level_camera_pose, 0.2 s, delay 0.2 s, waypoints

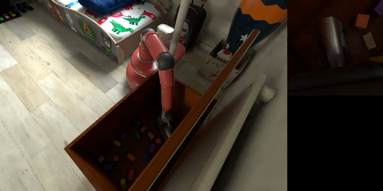R 214 1047 368, 9 98 -19, -92 0 -40, 46. Camera 1150, 3 84 54, 100 -4 0
R554762342509598481408500460046

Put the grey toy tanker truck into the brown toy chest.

R554762342509598481408500460074
